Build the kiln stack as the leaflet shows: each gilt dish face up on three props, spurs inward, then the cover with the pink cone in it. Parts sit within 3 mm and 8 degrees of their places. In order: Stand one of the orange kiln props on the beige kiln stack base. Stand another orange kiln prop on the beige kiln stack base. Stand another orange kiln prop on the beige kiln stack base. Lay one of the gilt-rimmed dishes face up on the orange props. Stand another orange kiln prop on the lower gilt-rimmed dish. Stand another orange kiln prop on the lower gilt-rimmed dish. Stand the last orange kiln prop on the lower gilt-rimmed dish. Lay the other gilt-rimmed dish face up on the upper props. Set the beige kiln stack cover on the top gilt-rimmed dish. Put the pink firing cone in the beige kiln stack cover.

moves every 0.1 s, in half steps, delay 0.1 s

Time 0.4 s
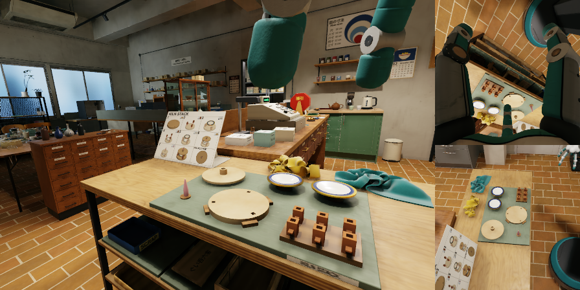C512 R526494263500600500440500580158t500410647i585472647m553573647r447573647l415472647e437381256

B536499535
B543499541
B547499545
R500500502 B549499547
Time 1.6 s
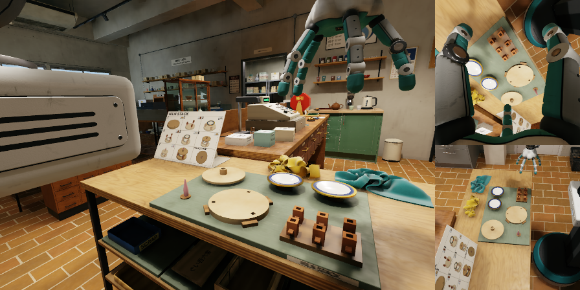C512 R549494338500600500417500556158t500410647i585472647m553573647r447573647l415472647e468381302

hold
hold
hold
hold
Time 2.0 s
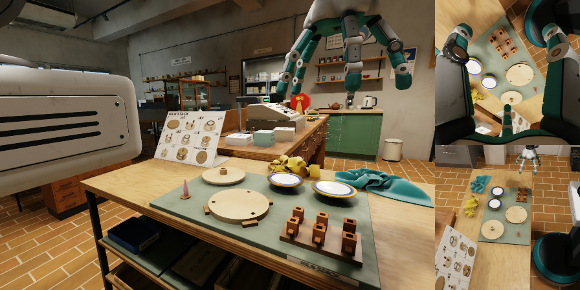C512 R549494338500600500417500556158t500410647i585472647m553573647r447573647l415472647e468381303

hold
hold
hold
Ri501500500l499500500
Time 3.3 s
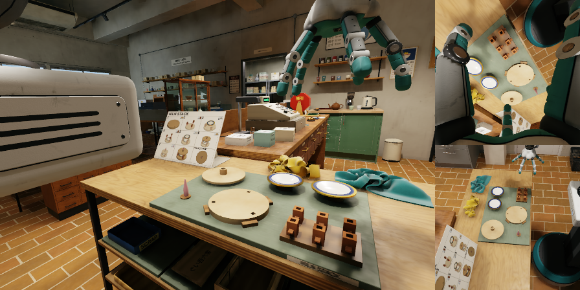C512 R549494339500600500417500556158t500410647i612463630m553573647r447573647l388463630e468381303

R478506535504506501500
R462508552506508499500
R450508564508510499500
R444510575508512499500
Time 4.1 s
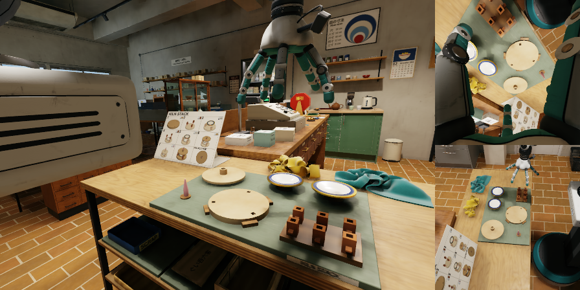C512 R533498363501600508425495565158t500410647i613463629m553573647r447573647l387463629e464380307

R446512584512512500500
R446512584512514500500
R448510584510514500500
R448508584510512500500
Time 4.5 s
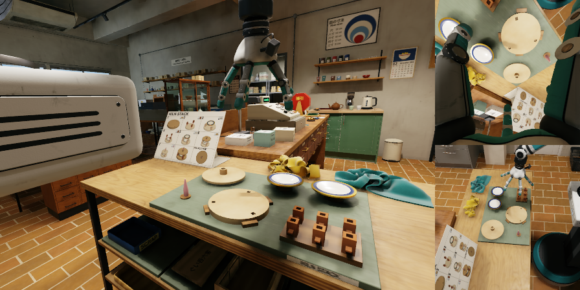C512 R522501382503599515431491572158t500410647i613463629m553573647r447573647l387463629e462381312

R446510584512512500500
R445512582512512500500
R445514582510512500500
R445516582510512500500
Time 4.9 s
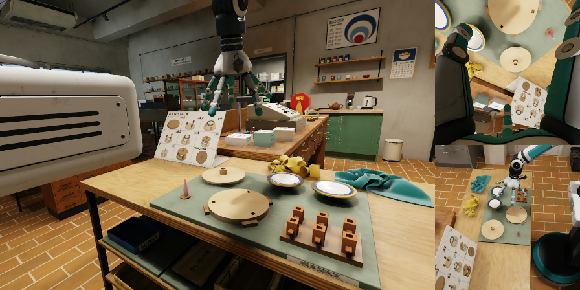C512 R512503399504598521437486577158t500410647i613463629m553573647r447573647l387463629e461383319

R447518582512512500500
R447516582512512500500
R445514582510512500500
R448512584510514500500
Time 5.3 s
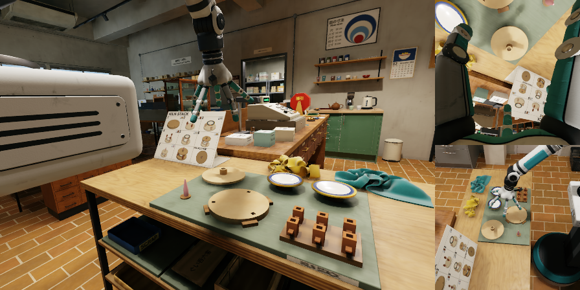C512 R498507420507596528446480582158t500410647i613463629m553573647r447573647l387463629e459386328

R452514585512512500500
R451512583512512500500
R449510580510512500500
R449508580511512498500
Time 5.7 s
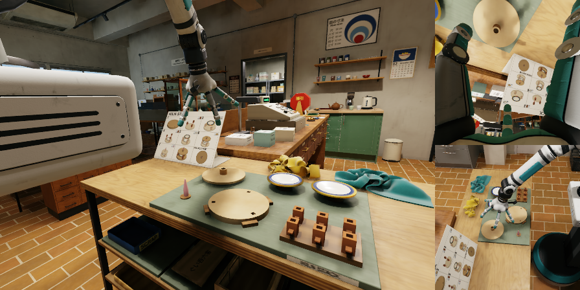C512 R487511439511594534454475585158t500410647i613463629m553573647r447573647l387463629e457391339

R449508580511512498500
R449508582512512500500
R449508582512512500500
R446510584510514500500
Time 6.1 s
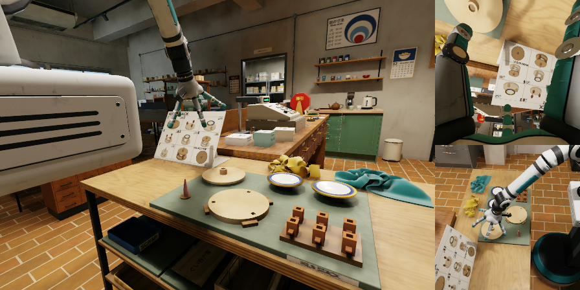C512 R476513457515591539462469587158t500410647i613463629m553573647r447573647l387463629e452398349

R444510586510514500500
R445508582512512500500
R446506578512512500500
R451508568510510500500
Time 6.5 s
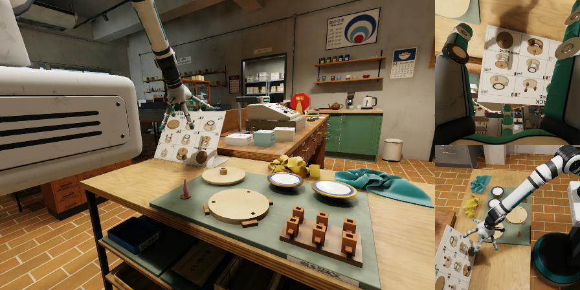C512 R464515476519588544471463588158t500410647i613463629m553573647r447573647l387463629e447409360

R459508560508508499500
R470506545506506499500
R481504529504504499500
R490502512
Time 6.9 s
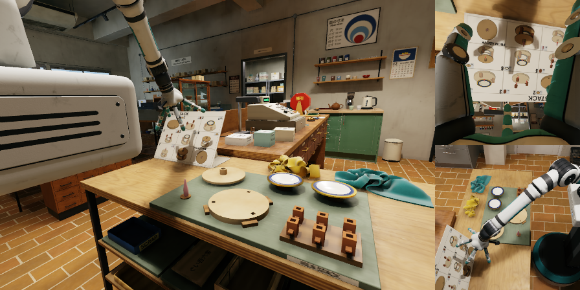C512 R454518490523586547476458588158t500410647i613463629m553573647r447573647l387463629e442420368

hold
R501496496502500500500
hold
hold
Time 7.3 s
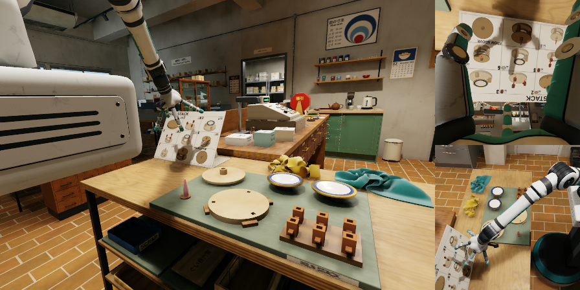C512 R453518492523585547477458588158t500410647i613463629m553573647r447573647l387463629e441421369

hold
hold
R501494496
R501494494
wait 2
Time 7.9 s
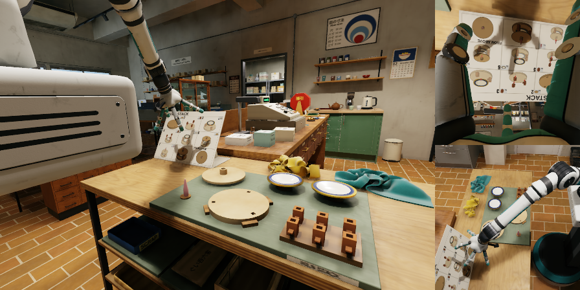C512 R453518491523585548477457587158t500410647i613463629m553573647r447573647l387463629e441421368

hold
R510500477498502502500
R518502456495504503500
R528504434491504506500
R534506415488506508500
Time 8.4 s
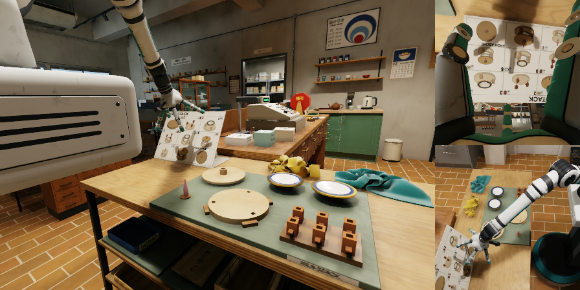C512 R455518487523586546479458588158t500410647i613463629m553573647r447573647l387463629e442418367

R539510405486508510500
R542514404484508509500
R544516404484506509500
R546514403484508511500
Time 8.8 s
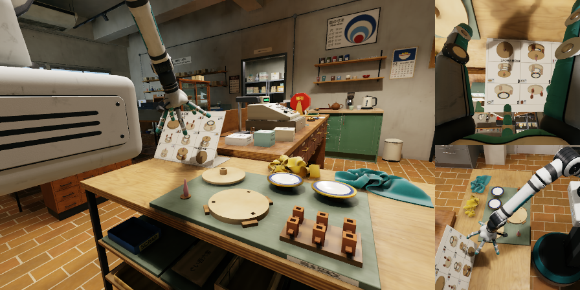C512 R463521468519591536486466593158t500410647i613463629m553573647r447573647l387463629e446408360

R548512401484508511500
R546510401484508509500
R546510403484508509500
R547510405484508511500
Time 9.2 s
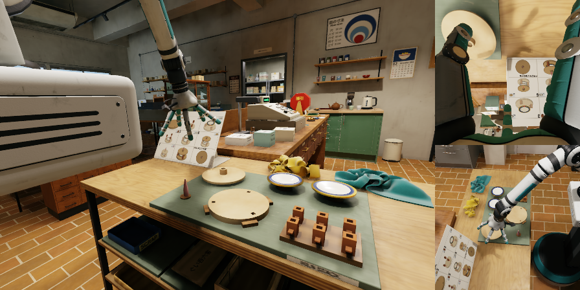C512 R473524447514596525493476597158t500410647i613463629m553573647r447573647l387463629e452401352

R551512406484508511500
R554512404484508509500
R552512404484508509500
R547512405484508509500
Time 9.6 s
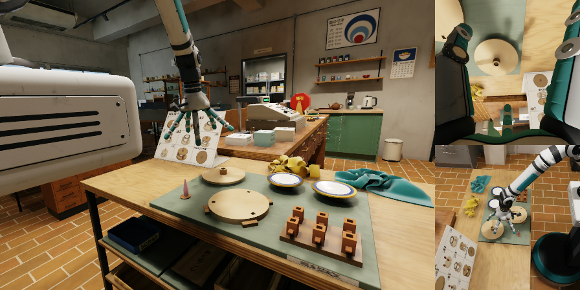C512 R482527430508599515500485599158t500410647i613463629m553573647r447573647l387463629e458397346

R541510416484506507500
R535506429487504506500
R526504448491504506500
R518502467
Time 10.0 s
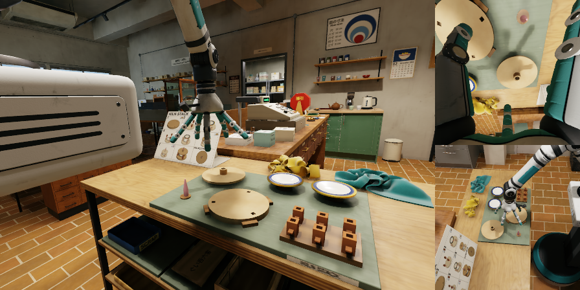C512 R493530409502600503505497600158t500410647i613463629m553573647r447573647l387463629e464395341

R509502481496502501500
hold
R500498498
hold
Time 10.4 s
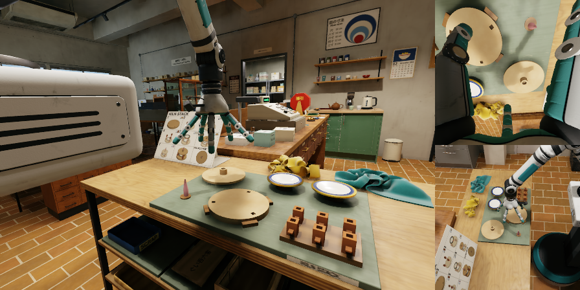C512 R495531405500600500507500600158t500410647i613463629m553573647r447573647l387463629e465395340

R503498496
R511500486502494500500
R521504475502488500500
R533504463500482500500
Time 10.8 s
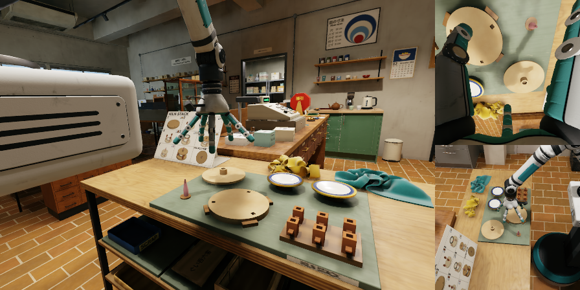C512 R496531404500600500505500600158t500410647i613463629m553573647r447573647l387463629e466394340

R543506453500476500500
R548506448500472500500
R548504446500470500500
R545504441500470500500
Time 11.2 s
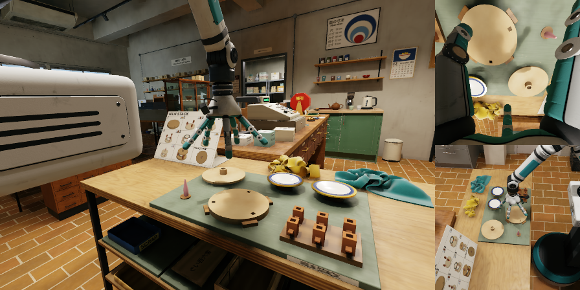C512 R504532395500600500488500599158t500410647i613463629m553573647r447573647l387463629e470394337

R545508439500470498500
R547510439500470498500
R547510441500470500500
R544508447500474500500
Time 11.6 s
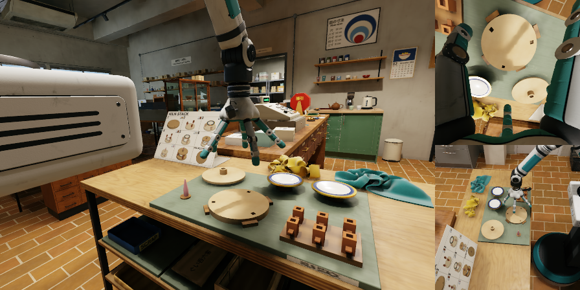C512 R514534383500600501466499594158t500410647i613463629m553573647r447573647l387463629e475393332

R537508454500478498500
R526504466498484498500
R516502478498490500500
R508500489500494500500
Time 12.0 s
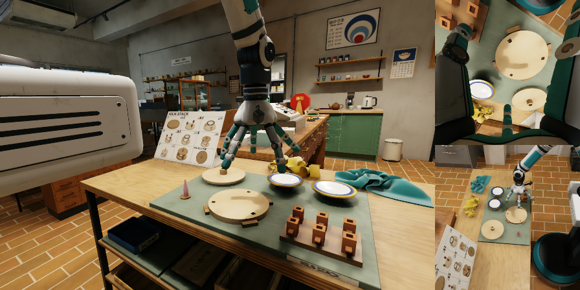C512 R523536374500600501451499587158t500410647i613463629m553573647r447573647l387463629e479393328

hold
hold
hold
hold
hold
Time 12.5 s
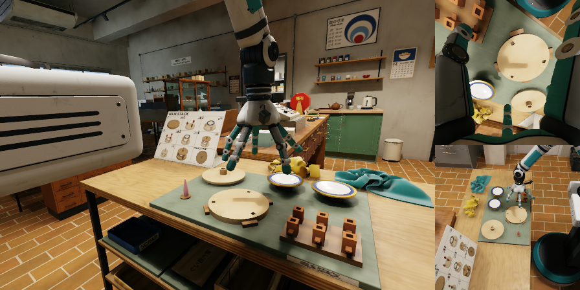C512 R524536373500600501448499586158t500410647i613463629m553573647r447573647l387463629e479393328

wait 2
R508498491t500504500m498497500r502497500
R519498483500498500500t500507500m496494500r504494500
R533500473500494500500t500509500m495492500r505492500
R542502467500492500500t500510500m494492500r506492500
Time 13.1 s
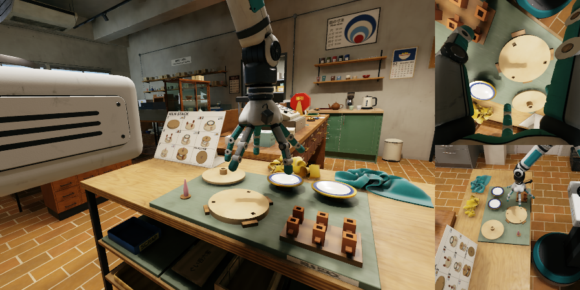C512 R525536371500600501448500585155t500414647i613463629m550569647r450569647l387463629e480393327

R547504464500492500500t500509500m494492500r506492500
R549506462500492500500t500507500m494492500r506492500
R551506462500492500500t500505500m494492500r506491500
R550508460500490498500t500505500m494491500r506491500
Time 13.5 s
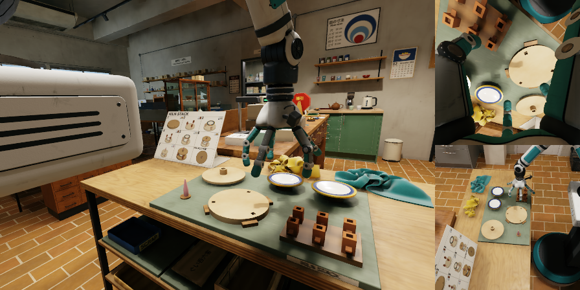C512 R535537364499600501443499582131t500426647i613463629m543559647r457559647l387463629e486395325

R547506462500488498500t500506500m493491500r507491500
R547506462498488500500t500507500m493491500r507491500
R549508462498488500500t500508500m493491500r507491500
R549512462500488498500t500508500m494491500r507491500
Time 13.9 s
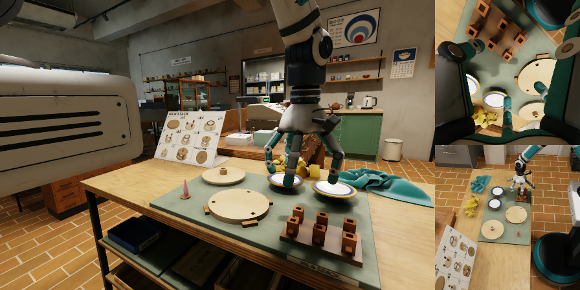C512 R546539357499600500436499577108t500434647i613463629m535548647r465548647l387463629e492398322

R549516464500488498500t500508500m493491500r507491500
R549520466500486500500t500508500m493491500r507491500
R546524468500482500500t500509500m493491500r507491500
R544528471500482498500t500510500m493490500r507490500
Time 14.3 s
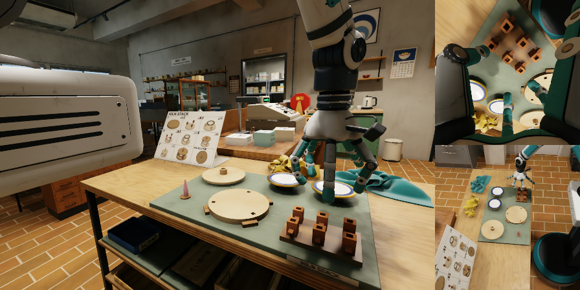C512 R556542350500600500430500571086t500442647i613463629m528539647r472539647l387463629e499402319

R535528476500482498500t500510500m493490500r507490500
R526528480498482498500t500511500m497495500r503495500
R513526486498486498500t500511499m497496499r503496499
R506520491500490500500t500511499
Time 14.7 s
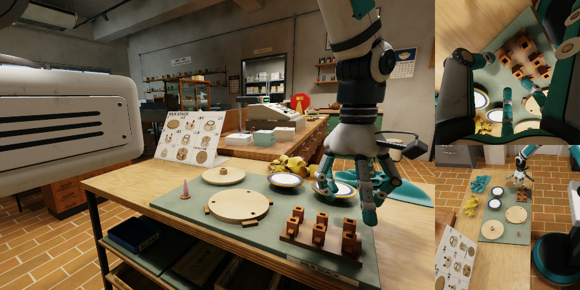C512 R565548345499600500421499561060t500455647i613463629m520528647r480527647l387463629e505408318

R499512494t500506500
Rt500504500
Rm499499500r501498500
Rt500508497i498501502m495493498r505493498l502501502
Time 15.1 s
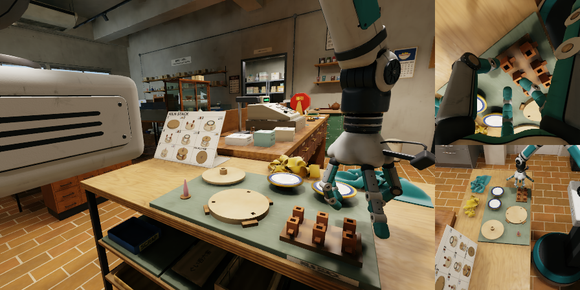C512 R566552343499600500417500556048t500467647i613463629m518525646r482525646l387463629e507410318

Rt500502500i499500500m500499500r500500501l500500499
Rt500505499i499500501m498497499r502497499l501500501
R498498500t500498502i501499499m502503501r498503501l499499499
Rt500498501i501500499
